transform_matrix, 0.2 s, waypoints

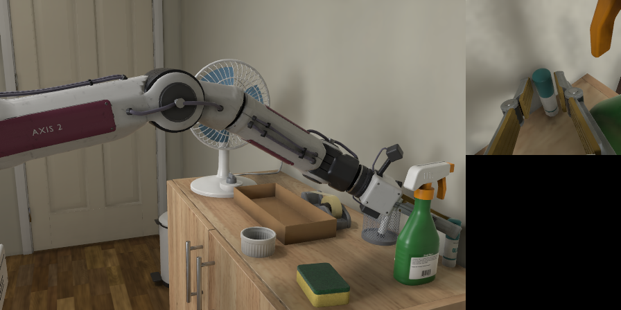R -62 -915 86, -45 -79 -42, -87 49 0, 33. Camera -660 -223 409, 91 -36 -22, -36 -93 1
matrix: -0.210 -0.869 -0.448 -0.062 -0.368 0.495 -0.787 -0.915 0.906 0.000 -0.423 0.086; gripper: 0.033

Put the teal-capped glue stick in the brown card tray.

matrix: -0.210 -0.869 -0.448 -0.062 -0.368 0.494 -0.788 -0.915 0.906 0.000 -0.423 0.086; gripper: 0.000
